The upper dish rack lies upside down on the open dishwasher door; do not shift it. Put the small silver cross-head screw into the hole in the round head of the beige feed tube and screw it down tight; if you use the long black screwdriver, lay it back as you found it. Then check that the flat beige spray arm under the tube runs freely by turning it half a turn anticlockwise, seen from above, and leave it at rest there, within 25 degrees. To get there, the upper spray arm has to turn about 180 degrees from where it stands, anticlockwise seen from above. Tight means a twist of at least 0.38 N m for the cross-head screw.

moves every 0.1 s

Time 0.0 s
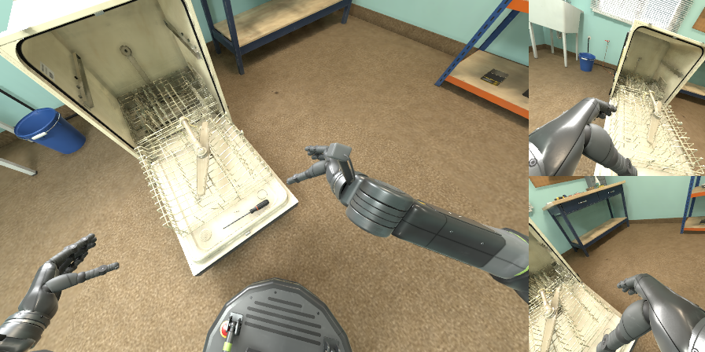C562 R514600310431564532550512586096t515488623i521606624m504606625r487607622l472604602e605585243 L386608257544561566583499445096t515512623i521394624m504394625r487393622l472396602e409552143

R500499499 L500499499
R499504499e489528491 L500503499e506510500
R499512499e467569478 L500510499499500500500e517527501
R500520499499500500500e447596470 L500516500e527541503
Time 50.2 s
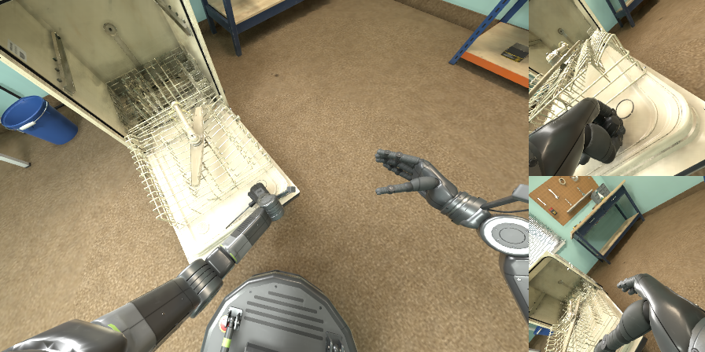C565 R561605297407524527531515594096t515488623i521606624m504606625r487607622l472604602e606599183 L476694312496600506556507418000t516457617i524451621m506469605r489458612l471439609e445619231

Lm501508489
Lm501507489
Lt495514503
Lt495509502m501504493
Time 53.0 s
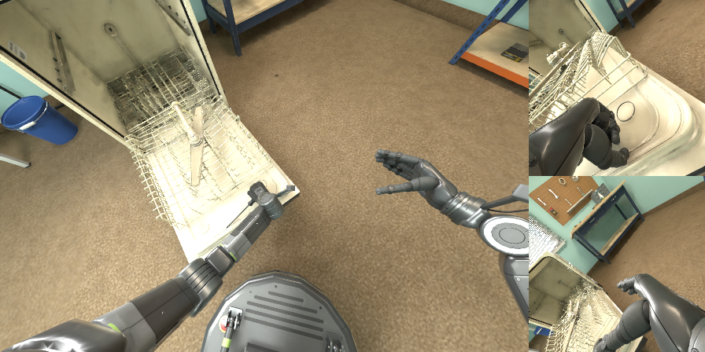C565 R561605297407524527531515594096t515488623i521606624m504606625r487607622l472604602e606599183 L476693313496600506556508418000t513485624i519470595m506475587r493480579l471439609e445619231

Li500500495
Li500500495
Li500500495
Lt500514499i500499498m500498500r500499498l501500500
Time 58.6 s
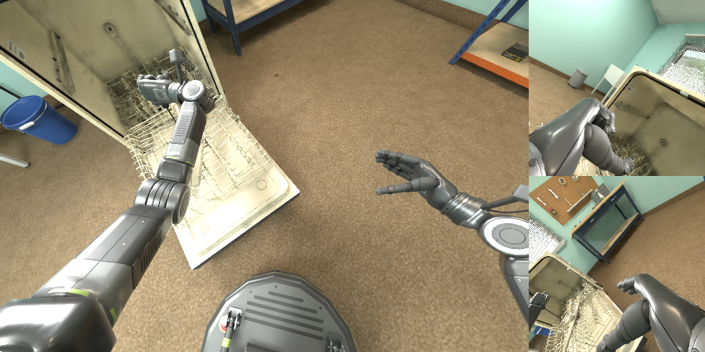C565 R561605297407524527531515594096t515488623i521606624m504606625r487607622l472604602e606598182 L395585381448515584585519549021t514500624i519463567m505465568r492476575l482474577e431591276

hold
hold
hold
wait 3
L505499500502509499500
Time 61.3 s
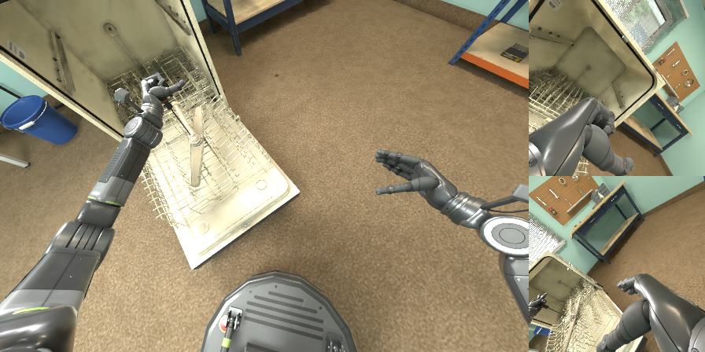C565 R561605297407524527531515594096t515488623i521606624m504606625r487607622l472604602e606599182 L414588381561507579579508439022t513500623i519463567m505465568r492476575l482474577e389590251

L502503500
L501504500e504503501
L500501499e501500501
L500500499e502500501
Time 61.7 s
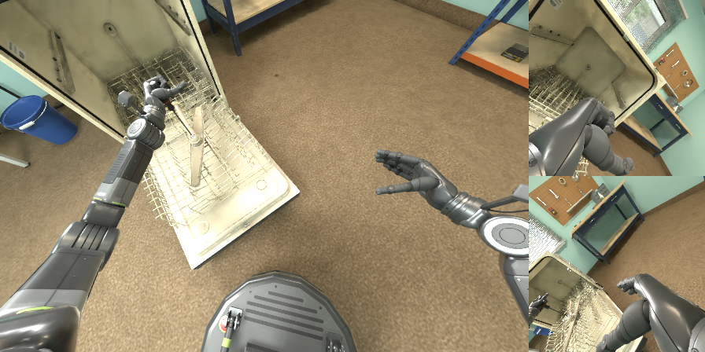C565 R561605297407524527531515594096t515488623i521606624m504606625r487607622l472604602e606599182 L414589381561506579579508439021t514500624i519463567m505465568r492476575l482474577e391592251

L501500499e502501501
Le501501501
hold
L500498499
hold
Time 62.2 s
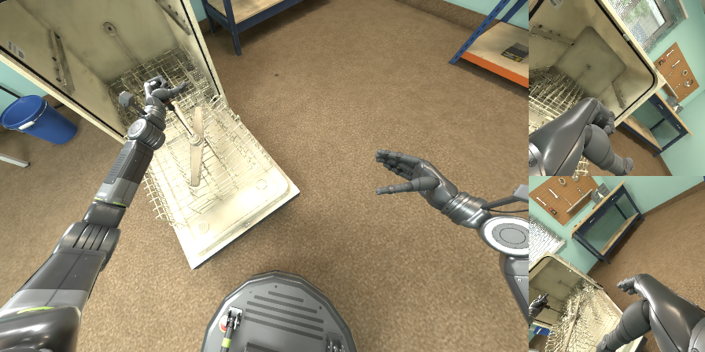C565 R561605297407524527531515594096t515488623i521606624m504606625r487607622l472604602e606598182 L414589381561506579579508439021t514500623i519463567m505465568r492476575l482474577e391592251

hold
hold
L500499500
hold
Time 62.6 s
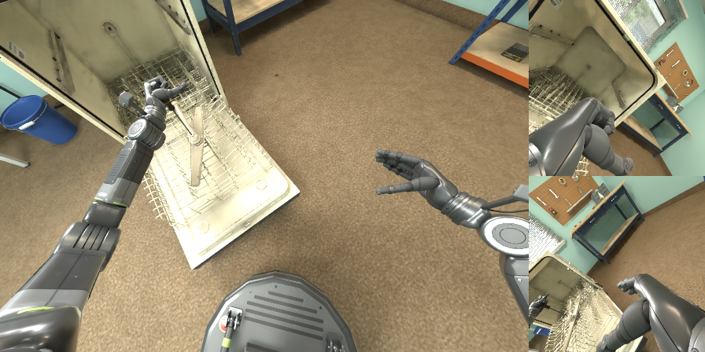C565 R561605297407524527531515594096t515488623i521606624m504606625r487607622l472604602e606598182 L414590381561506579579508439022t513500623i520463567m505465568r492476575l482474577e392592251

L500500500
L500501500
hold
hold
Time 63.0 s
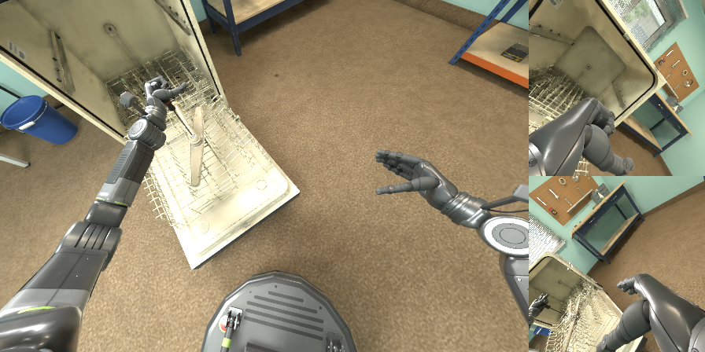C565 R561605297407524527531515594096t515488623i521606624m504606625r487607622l472604602e606599183 L414590381561506579579508439021t513500623i520463567m505465568r492476575l482474577e392592252

hold
L500501499
L501503498501502500500
L504503496501511500500
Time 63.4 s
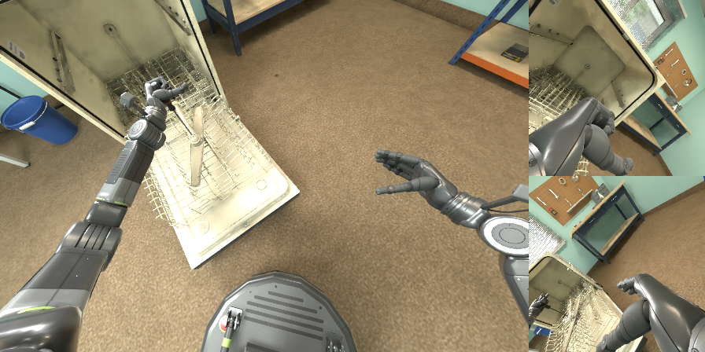C565 R561605297407524527531515594096t515488623i521606624m504606625r487607622l472604602e606599183 L414590381563506578577509437021t514500624i520463567m505465568r492476575l482474577e392593252

L506503493500520500500i501497498m501496498
L507503491500526500500i501496499e499495504
L507503490500528499500m501496498e506499509
L507503489499528499500e508496515
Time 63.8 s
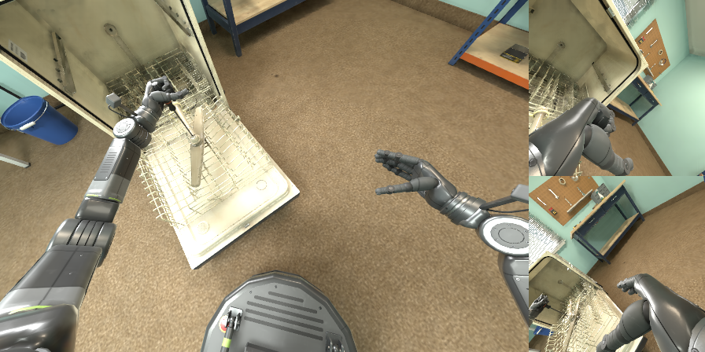C565 R561605297407524527531515594096t515488623i521606624m504606625r487607622l472604602e606599183 L418591377586507551551509414024t513500623i521460569m506462570r492476575l482474577e390590254

L506503488499528499500i500499495m500498495e507490521
L505503487500528500500i500500493m499499493e510485528
L504503487500527499500e513481532
L502502490500518499500e511485524
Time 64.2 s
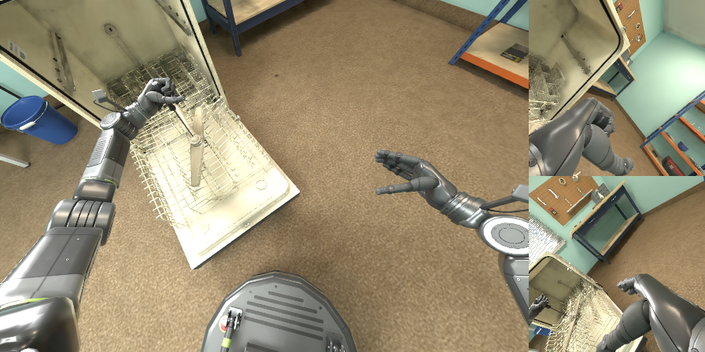C565 R561605297407524527531515594096t515488623i521606624m504606625r487607622l472604602e606599183 L420591372598506518517509402024t513500623i521461568m506463569r492476575l482474577e393584263

Li500498495m500498495
Li499499495m499498494
Li499499494m499499494
Li499499493m499499493
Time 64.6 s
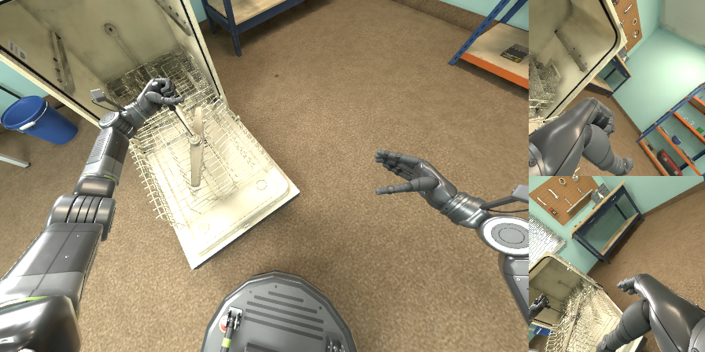C565 R561605297407524527531515594096t515488623i521606624m504606625r487607622l472604602e606599183 L421591371599506516515509402023t514500624i520461568m505463569r492476575l482474577e394582265

L500502498i499500492m499500492
L501501498m499500491
L499500501499495500500
L497500507499482500500
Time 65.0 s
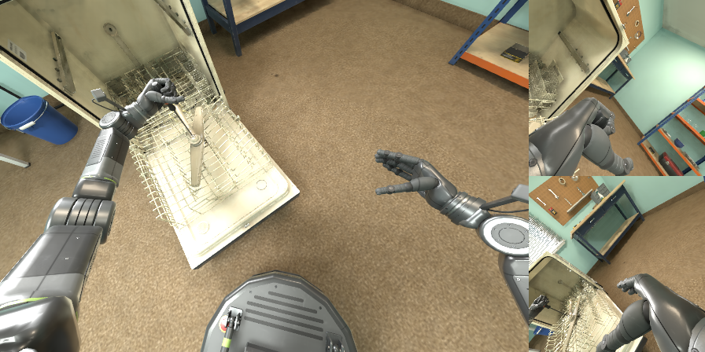C565 R561605297407524527531515594096t515488623i521606624m504606625r487607622l472604602e606599183 L421590372597506521521508403021t513500623i519463566m505465566r492476575l482474577e393583264

L495500510500472500500i502496499m501496499
L494500511501469501500i502495500m501494501
L492500511501468501500i502495501m502494502
L492500510500468500500i501496499
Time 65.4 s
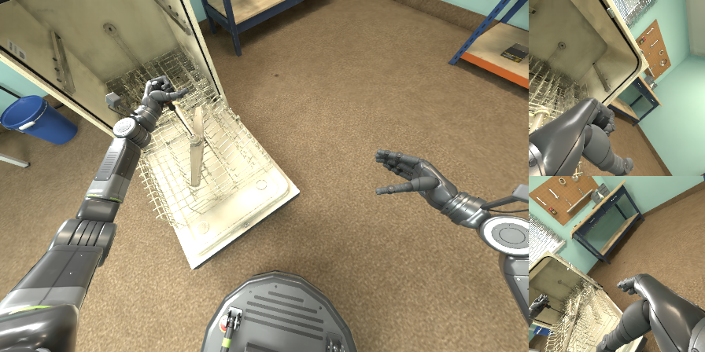C565 R561605297407524527531515594096t515488623i521606624m504606625r487607622l472604602e606599183 L417591379579506561560509421025t513500623i521460570m507461571r492476575l482474577e391590253

L491499509500467499500i500498496m500497497e499502497
L490499507500467499500i499500493m499499494e506503504
L489500506500467500500e515508509
L488500505500467500500e525512513
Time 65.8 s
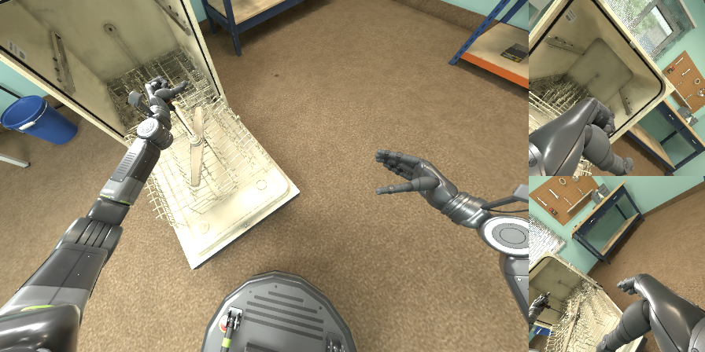C565 R561605297407524527531515594096t515488623i521606624m504606625r487607622l472604602e606598183 L411590383545506589589509455023t513500623i520462567m506462568r492476575l482474577e392591253

L487500504500467500500
L486500502500467500500
L485500500500466500500
L485501499500466500500
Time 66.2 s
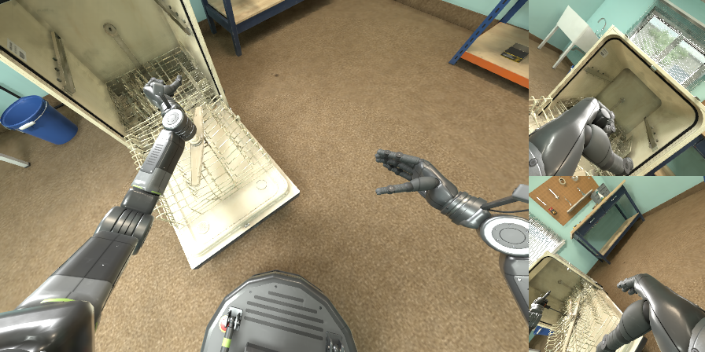C565 R561605297407524527531515594096t515488623i521606624m504606625r487607622l472604602e606598182 L404590385500506600600509499023t514500624i520462567m506462568r492476575l482474577e407597261

L486501498500467500500
L486501496500467500500
L487501494500467500500
L488501492500469500500
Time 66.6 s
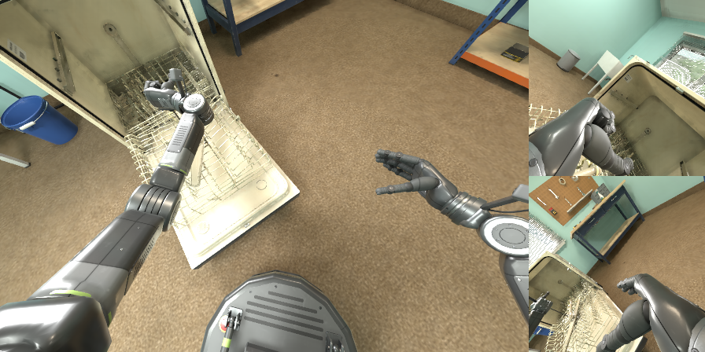C565 R561605297407524527531515594096t515488623i521606624m504606625r487607622l472604602e606598182 L396590383456505590590509543023t513500623i520462567m506462568r492476575l482474577e424593273

L491501492500474500500
L496501495500485499500
L499501497
hold
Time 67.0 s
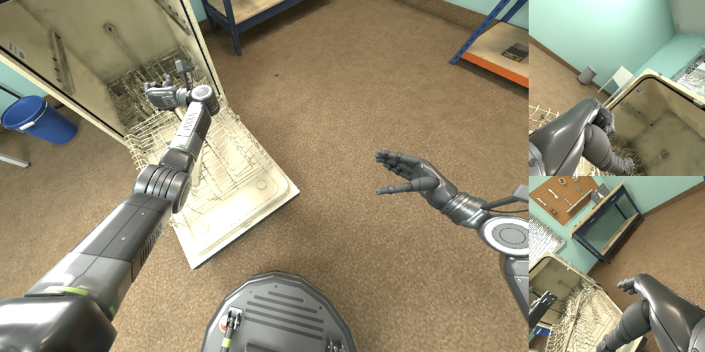C565 R561605297407524527531515594096t515488623i521606624m504606625r487607622l472604602e606598182 L394590381441505580581509559023t513500623i520462567m506462568r492476575l482474577e433585281

hold
L499502499
L500504500500502500500
L503504502500511500500e485514487
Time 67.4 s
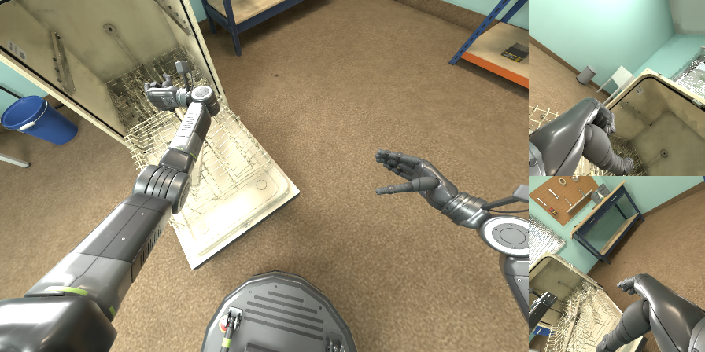C565 R561605297407524527531515594096t515488623i521606624m504606625r487607622l472604602e606599182 L394590382443505582582509557023t514500624i520462567m506462568r492476575l482474577e433585281

L507504503499521499500e470526474
L510505504499529499500
L513504505500534500500
L515504504500537500500
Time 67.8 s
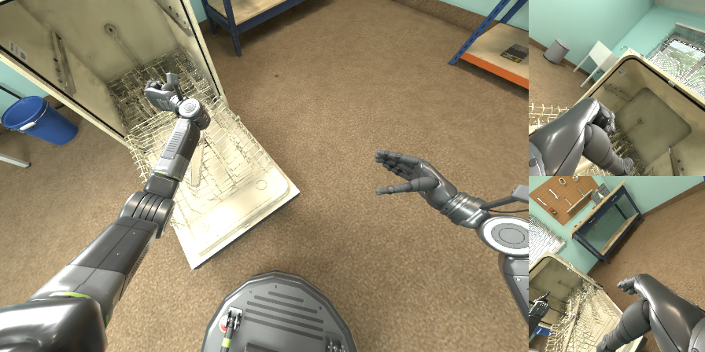C565 R561605297407524527531515594096t515488623i521606624m504606625r487607622l472604602e606599183 L400591385479506598598509520024t513500623i520461567m506462569r492476575l482474577e419595270

L517505502501538500500e452508467
L517504499501538500500e451499470
L517504496500539499500e452491472
L517504493500540499500e456486476
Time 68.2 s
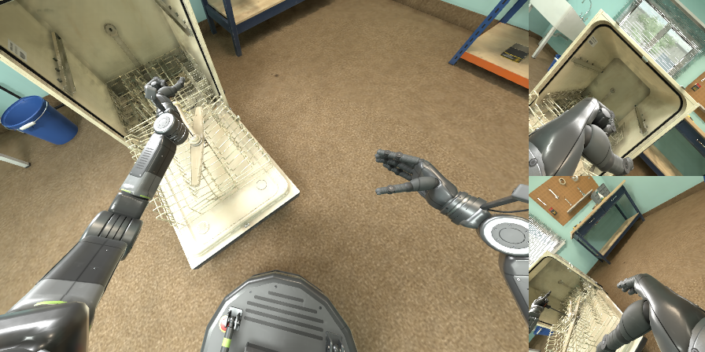C565 R561605297407524527531515594096t515488623i521606624m504606625r487607622l472604602e606599183 L409591385529507595595509470024t513500623i520461568m506462569r492476575l482474577e401595258

L516503491501539499500
L515503490500539499500
L514503488499539499500
L512504486499540500500
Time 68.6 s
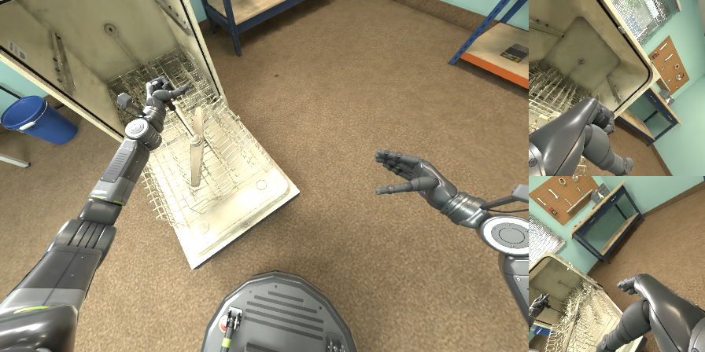C565 R561605297407524527531515594096t515488623i521606624m504606625r487607622l472604602e606599183 L416591381573506569568509427024t514500624i520461568m506462569r492476575l482474577e390590253

L511504484499540500500
L509503482500539499500
L506503482500537499500
L504503484500532499500
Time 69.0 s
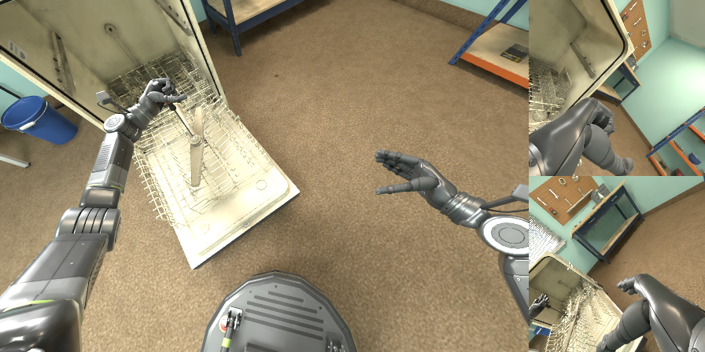C565 R561605297407524527531515594096t515488623i521606624m504606625r487607622l472604602e606599183 L420591373597507525524509403024t513500623i520461568m506462570r492476575l482474577e394588260

L502502489499520499500
L501502493499509500500
hold
L499503497500502500500
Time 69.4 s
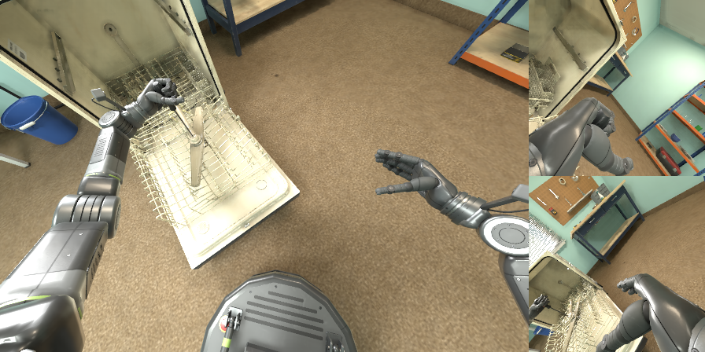C565 R561605297407524527531515594096t515488623i521606624m504606625r487607622l472604602e606599183 L421591371599507514513509401024t513500623i520461568m506462570r492476575l482474577e396583266

hold
L500502497
hold
hold
L500501497
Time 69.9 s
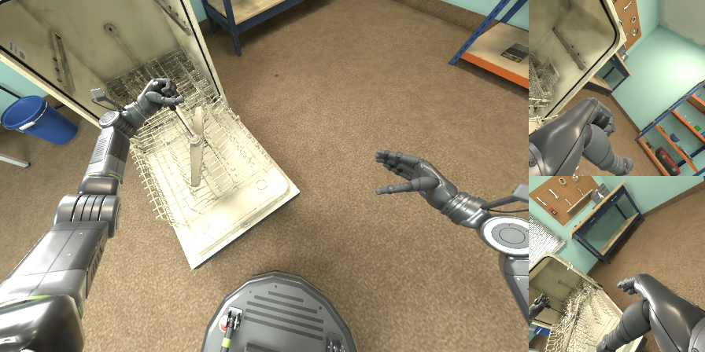C565 R561605297407524527531515594096t515488623i521606624m504606625r487607622l472604602e606599183 L421591371599506514513509401024t514500624i520461568m506462570r492476575l482474577e396583266

L499499498499499500500
L498499504499487500500e491511482
L497499510500475500500e489520469
L494499511500467501500e491521467
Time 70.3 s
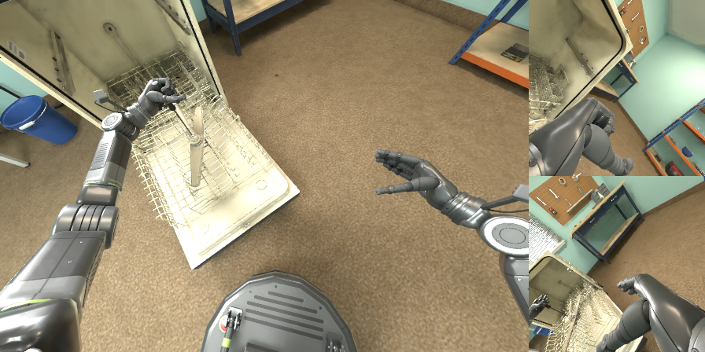C565 R561605297407524527531515594096t515488623i521606624m504606625r487607622l472604602e606598182 L420591374595506530530508405023t513500623i520462567m506462569r492476575l482474577e393587259

L491499512500464500500e493516473
L490499511501463500500e492505483
L490499509501464500500e490493496
L487499507500464500500
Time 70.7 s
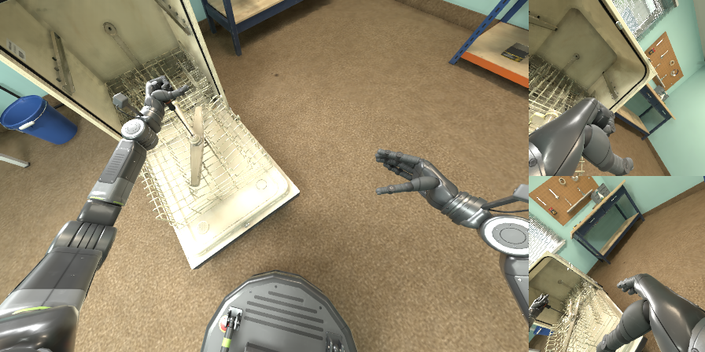C565 R561605297407524527531515594096t515488623i521606624m504606625r487607622l472604602e606598182 L416591381569506573572508431023t513500623i520462567m506462568r492476575l482474577e390590252

L485499507500464500500
L484500506500463501500
L484500505499463501500
L484500503499462500500
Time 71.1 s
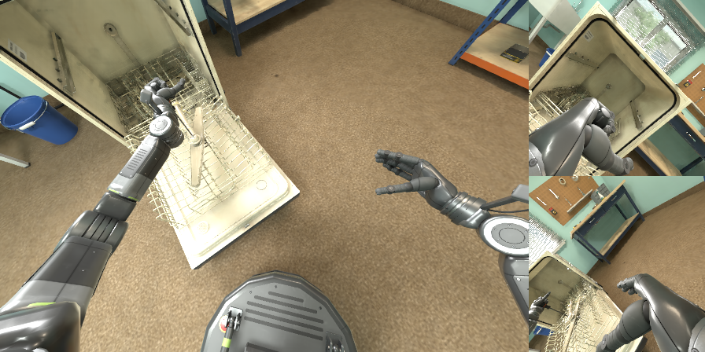C565 R561605297407524527531515594096t515488623i521606624m504606625r487607622l472604602e606599183 L408591384524505597596509475023t514500624i520462567m506462568r492476575l482474577e397592258

L484499501499462500500
L484499498500462500500
L484499496500463500500
L486499494500465500500
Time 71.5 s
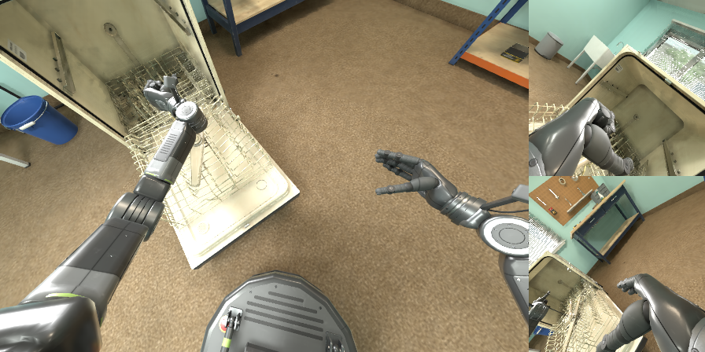C565 R561605297407524527531515594096t515488623i521606624m504606625r487607622l472604602e606599182 L399591384473505596596508526023t513500623i520462567m506463568r492476575l482474577e416593270

L488500493499467500500
L491499493499473499500
L496499496499485499500
hold
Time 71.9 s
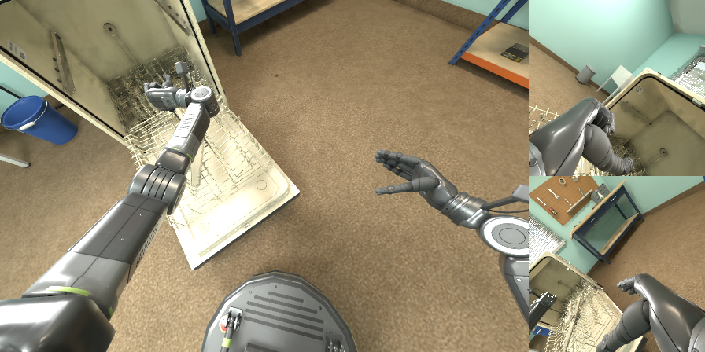C565 R561605297407524527531515594096t515488623i521606624m504606625r487607622l472604602e606598182 L394591381441505581581509558023t513500623i520462567m506463568r492476575l482473577e431584282

hold
hold
L500502499
L500504499500502499500
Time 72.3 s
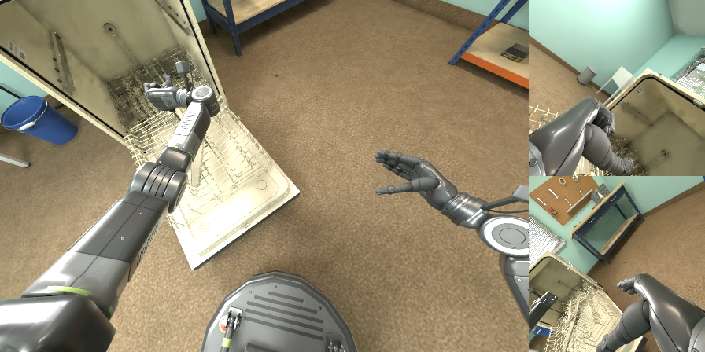C565 R561605297407524527531515594096t515488623i521606624m504606625r487607622l472604602e606599182 L394591382441505581581509558023t514500624i520462567m506463568r492476575l482473577e432584282

L504505501500511499500e483515487
L508505503499521499500
L510505505499529499500
L513505505500535500500
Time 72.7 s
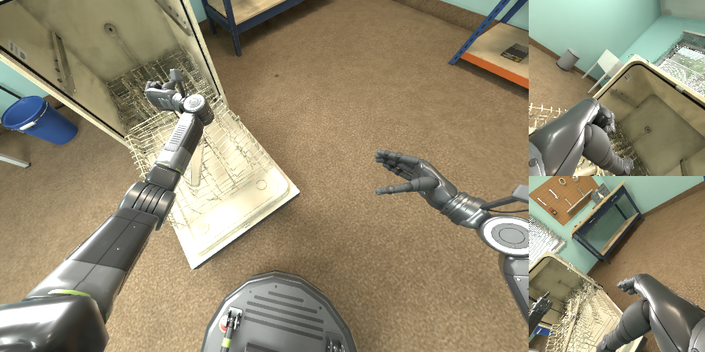C565 R561605297407524527531515594096t515488623i521606624m504606625r487607622l472604602e606599183 L398591385468506595595509531023t513500623i520462567m506462568r492476575l482473577e421591274

L516504503501540500500e447513462
L518504500501542500500e444502463
L519504497500543500500e445492467
L519504494500544500500e451486472
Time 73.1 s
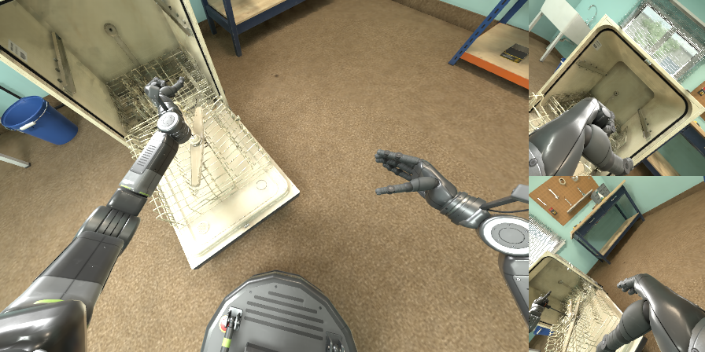C565 R561605297407524527531515594096t515488623i521606624m504606625r487607622l472604602e606599183 L408591385524506597596509475023t513500623i520462567m506462568r492476575l482473577e400593260

L517503492501543500500e461485477
L515502489501539500500
L513502489500534500500
L511504488499533500500e519522494
